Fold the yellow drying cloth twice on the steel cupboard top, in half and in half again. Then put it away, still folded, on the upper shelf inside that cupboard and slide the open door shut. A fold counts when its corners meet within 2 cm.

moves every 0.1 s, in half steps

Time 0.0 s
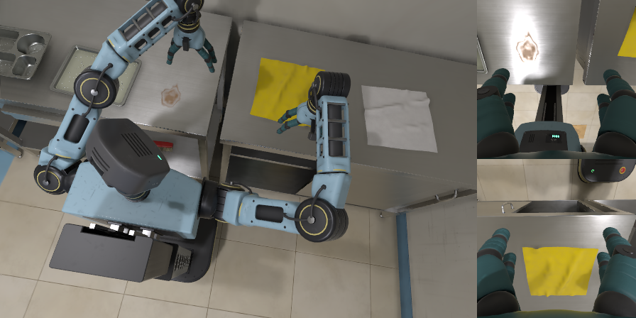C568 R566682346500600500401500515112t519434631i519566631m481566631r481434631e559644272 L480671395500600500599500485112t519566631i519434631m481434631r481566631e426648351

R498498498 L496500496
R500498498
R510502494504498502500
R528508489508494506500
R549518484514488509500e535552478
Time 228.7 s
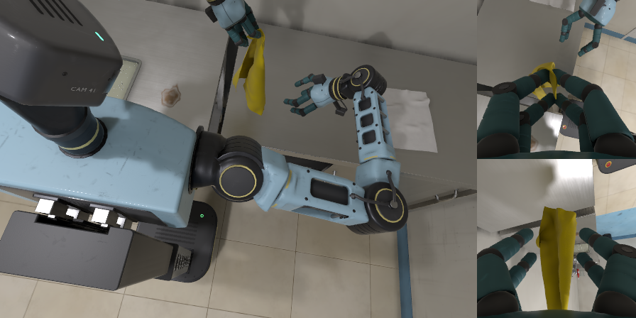C568 R560671368448579532449501414056t518464631i519536631m481536631r481464631e577624274 L520631382557582498510490401000t519499630i519486630m481493631r481503631e414577362

R470500495502494504500 L473498489508508538500
R472500495502494504500 L474498491508508538500
R472502495500494504500 L475498489508508536500
R472500495500492504500 L475500489508508536500
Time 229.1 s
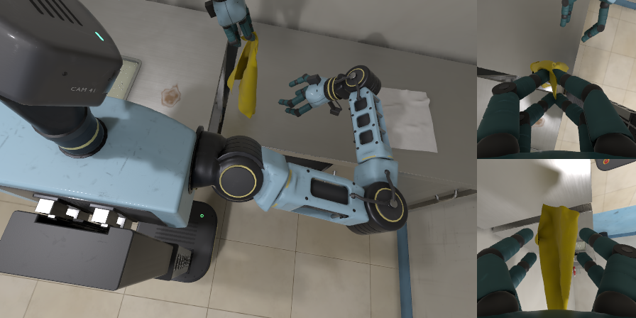C568 R556671367445578530452500412056t518464631i519536631m481536631r481464631e577624274 L516631381540592499507496400000t519499630i519486630m481493631r481503631e419575359

R472500497 L476498491506506534500
R474500497500494504500 L478498491505506532500
R478500497 L482498491503506526500
R484500497500496502500 L486500493503506520500
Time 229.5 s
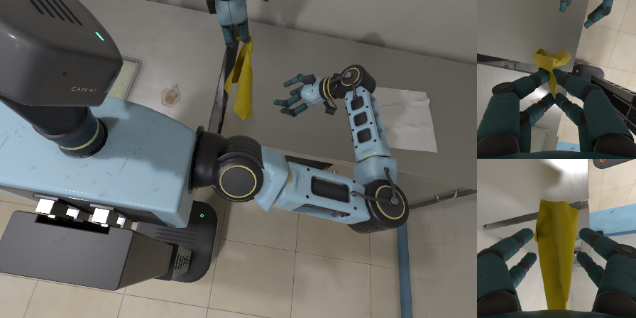C568 R552671367443577529455499411056t518464631i519536631m481536631r481464631e577623275 L513631380525597500504499400000t519499630i519486630m481493631r481503631e425575356

L490500494
hold
hold
R496498498
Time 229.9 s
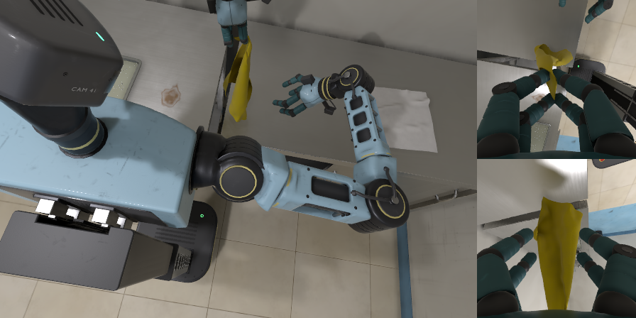C568 R552671367442577528455499411056t518464631i519536631m481536631r481464631e577623275 L512631379521598500502500400000t519499630i519486630m481493631r481503631e427575355

hold
hold
hold
hold
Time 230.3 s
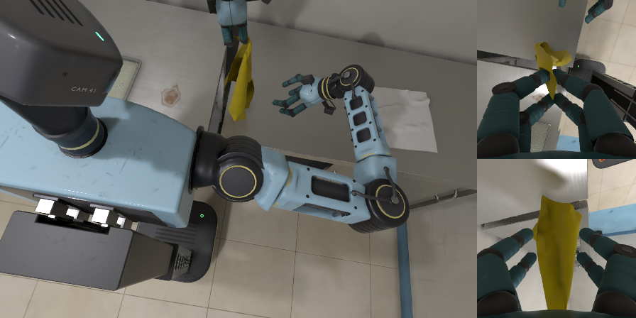C568 R552671367442577528455499411056t518464631i519536631m481536631r481464631e577623275 L512631379521598500502500400000t519499630i519486630m481493631r481503631e427575355

hold
L494498498
hold
hold
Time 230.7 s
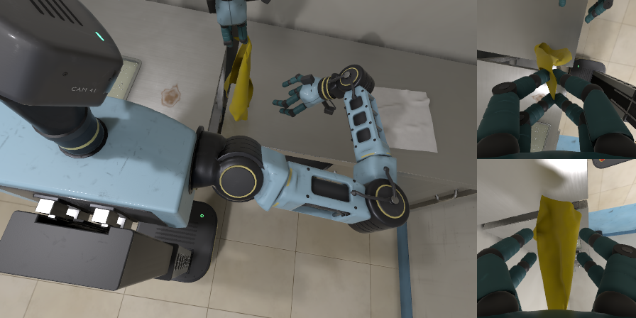C568 R552671367442577528455499411056t518464631i519536631m481536631r481464631e577623275 L512631379521598500502500400000t519499630i519486630m481493631r481503631e427575355

hold
hold
hold
hold
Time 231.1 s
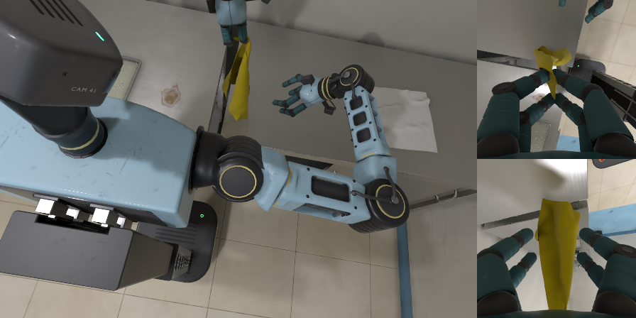C568 R552671367442577528455499411056t518464631i519536631m481536631r481464631e577623275 L511631380521598500502500400000t519499630i519486630m481493631r481503631e427575355

L496500496
hold
hold
hold
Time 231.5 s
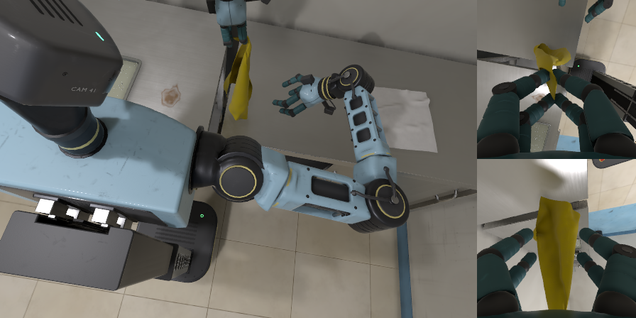C568 R552671367442577528455499411056t518464631i519536631m481536631r481464631e577623275 L511631379521598500502500400000t519499630i519486630m481493631r481503631e426575355

hold
hold
hold
hold
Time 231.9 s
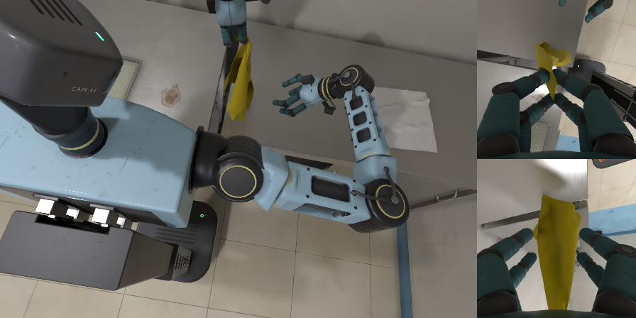C568 R552671367442577528455499411056t518464631i519536631m481536631r481464631e577623275 L511631379521598500502500400000t519499630i519486630m481493631r481503631e426575355

hold
hold
hold
hold
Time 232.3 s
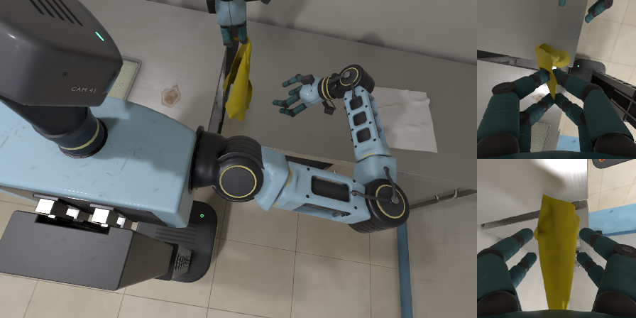C568 R552671367442577528455499411056t518464631i519536631m481536631r481464631e577623275 L511631379521598500502500400000t519499630i519486630m481493631r481503631e426575355

hold
hold
hold
hold
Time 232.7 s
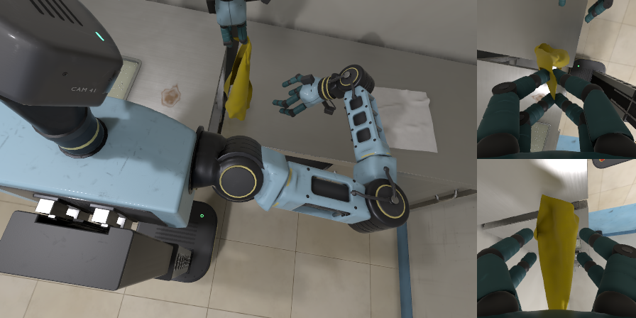C568 R552671367442577528455499411056t518464631i519536631m481536631r481464631e577623275 L511631379521598500502500400000t519499630i519486630m481493631r481503631e426575355

hold
hold
hold
hold
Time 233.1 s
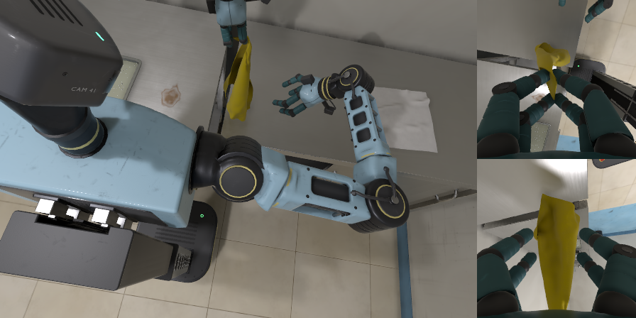C568 R552671367442577528455499411056t518464631i519536631m481536631r481464631e577623275 L511631379521598500502500400000t519499630i519486630m481493631r481503631e426575355

hold
hold
hold
hold
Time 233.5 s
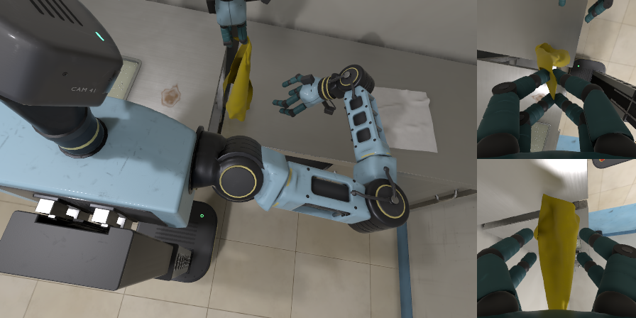C568 R552671367442577528455499411056t518464631i519536631m481536631r481464631e577623275 L511631379521598500502500400000t519499630i519486630m481493631r481503631e426575355

hold
hold
hold
hold
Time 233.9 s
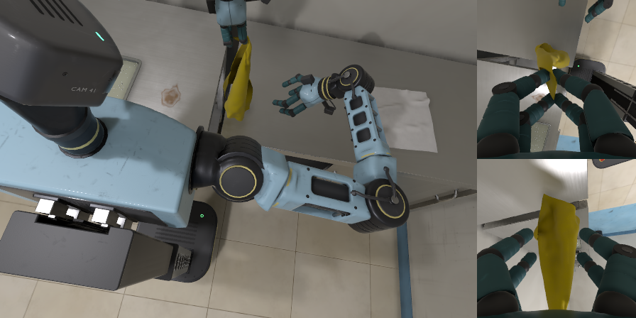C568 R552671367442577528455499411056t518464631i519536631m481536631r481464631e577623275 L511631379521598500502500400000t519499630i519486630m481493631r481503631e426575355

hold
hold
hold
hold
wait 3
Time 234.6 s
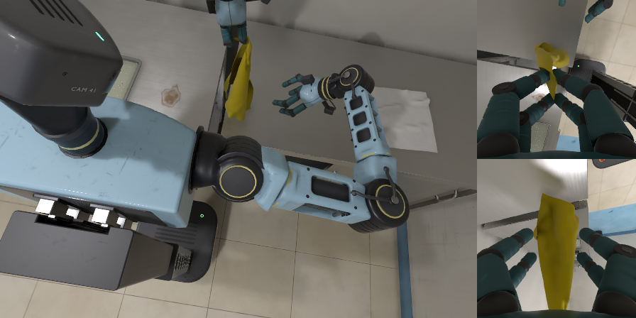C568 R552671367442577528455499411056t518464631i519536631m481536631r481464631e577623275 L511631379521598500502500400000t519499630i519486630m481493631r481503631e426575355

hold
hold
hold
hold
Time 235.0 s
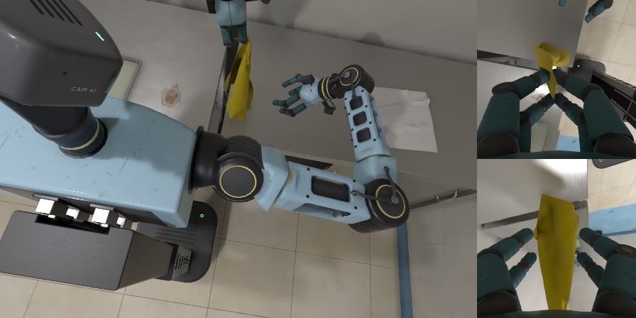C568 R552671367442577528455499411056t518464631i519536631m481536631r481464631e577623275 L511631379521598500502500400000t519499630i519486630m481493631r481503631e426575355

hold
L498498498498486500500e508496492
L498496498494472498500
L498496498490454496500
L498496496488440495500
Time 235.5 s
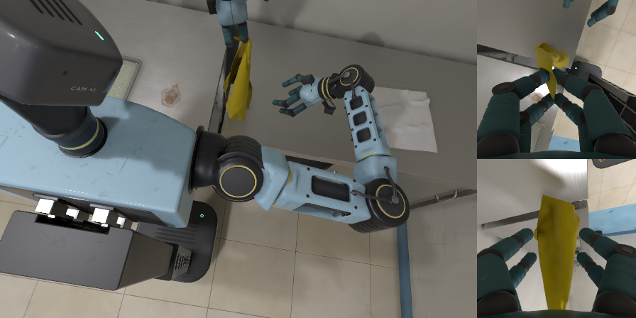C568 R552671367442577528455499411056t518464631i519536631m481536631r481464631e577623275 L512631379522598500514497401000t519499630i519486630m481493631r481503631e427574354

L498496496484428495500
L500494496482422495500
L500494498480418493500
L502494496480416493500
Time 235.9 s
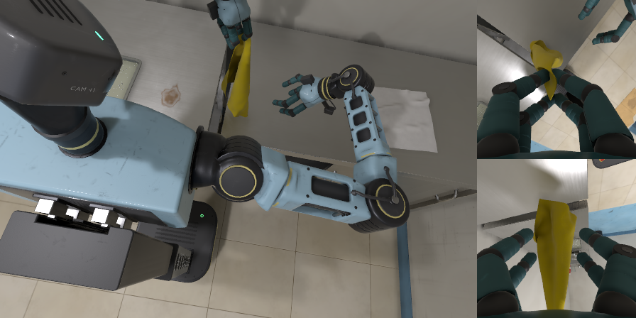C568 R552671367442577528455499411056t518464631i519536631m481536631r481464631e577623275 L512631379524597500551487415000t519499630i519486630m481493631r481503631e426572353

L500494498478414493500
L500494498478414493500
L500494496476414493500
L500494496476414493500
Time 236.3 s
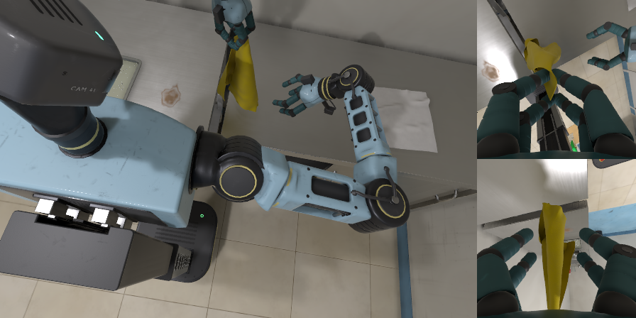C568 R552671367442577528455499411056t518464631i519536631m481536631r481464631e577623275 L513630379528596501583476449000t519499630i519486630m481493631r481503631e426570351

L500492496474414493500e496500500
L500494496474414493500
L500494498474416493500
L500494498472416493500
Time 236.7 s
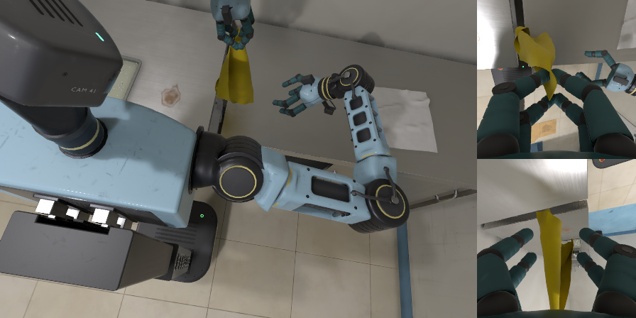C568 R552671367442577528455499411056t518464631i519536631m481536631r481464631e577623275 L513629379531595501595469495000t519499630i519486630m481493631r481503631e425569351

L500494498472416493500e496498500
L500494496470416493500
L500494496470416493500
L498494496470416493500e496498500
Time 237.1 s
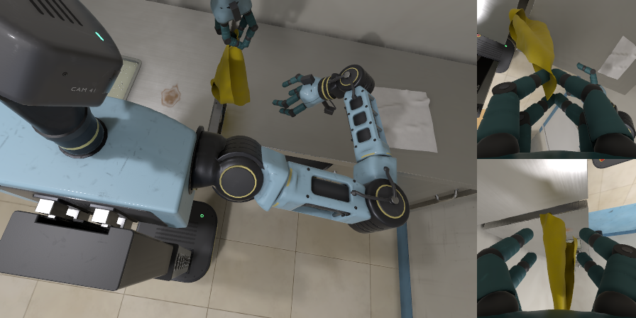C568 R552671367442577528455499411056t518464631i519536631m481536631r481464631e577623275 L514628379534594500586469541000t519499630i519486630m481493631r481503631e424568350

L500494498470416491500
L500494496468416492500
L500494498468418492500e496498500
L500494496468422494500
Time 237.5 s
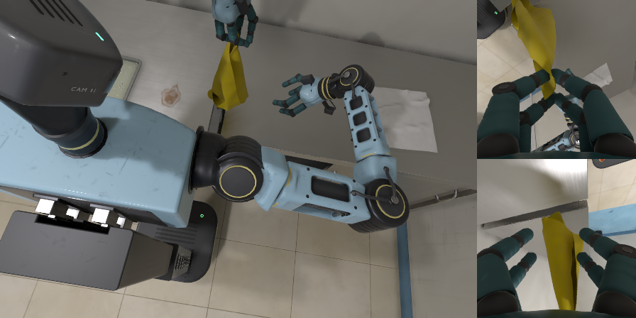C568 R552671367442577528455499410056t518464631i519536631m481536631r481464631e577623275 L515628379538593501556476579000t519498630i519486630m481493631r481503631e423567350

L500494496470428493500
L498494498474436495500
L498496498478450495500
L498496498484462497500e500502502
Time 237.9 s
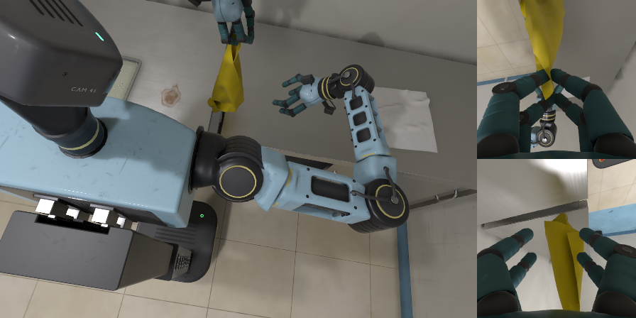C568 R552671367442577528455499411056t518464631i519536631m481536631r481464631e577623275 L515627379540592501524489596000t519498630i519486630m481493631r481503631e422566349

L498498496490476498500
hold
hold
hold
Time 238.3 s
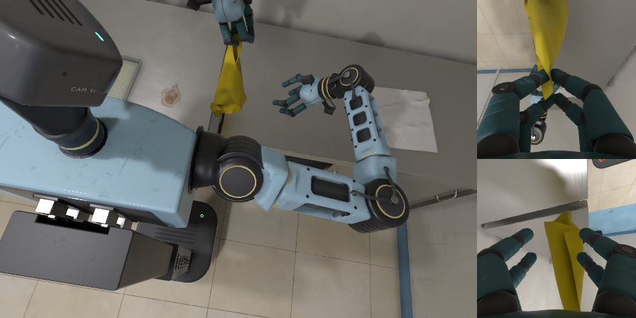C568 R552671367442577528455499411056t518464631i519536631m481536631r481464631e577623275 L515627379540591501513493599000t519498630i519486630m481493631r481503631e422566349

hold
hold
L496498498
hold
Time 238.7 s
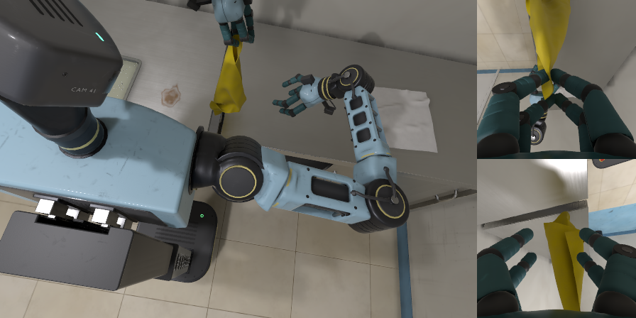C568 R552671367442577528455499411056t518464631i519536631m481536631r481464631e577623275 L515627379540591501513493599000t519498630i519486630m481493631r481503631e422566349

hold
hold
hold
hold
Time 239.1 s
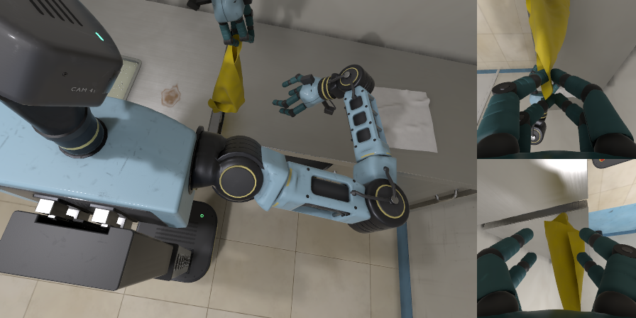C568 R552671367442577528455499411056t518464631i519536631m481536631r481464631e577623275 L515627379540591501513493599000t519498630i519486630m481493631r481503631e422566349

hold
hold
hold
hold
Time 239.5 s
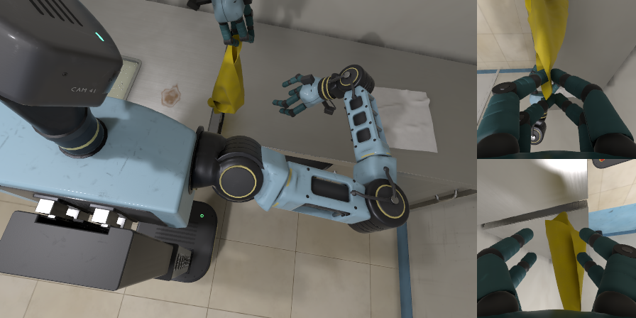C568 R552671367442577528455499411056t518464631i519536631m481536631r481464631e577623275 L515627379540591501513493599000t519498630i519486630m481493631r481503631e422566349

hold
hold
hold
hold
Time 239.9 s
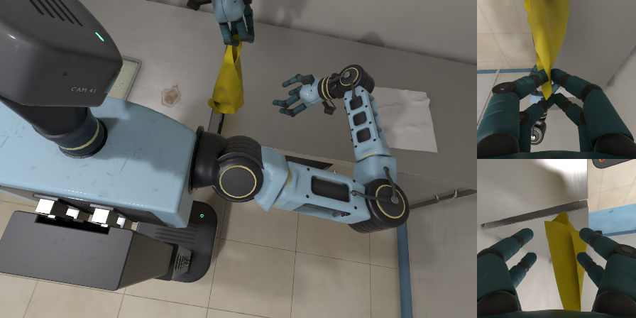C568 R552671367442577528455499411056t518464631i519536631m481536631r481464631e577623275 L515627379540591501513493599000t519498630i519486630m481493631r481503631e422566349

hold
hold
hold
hold
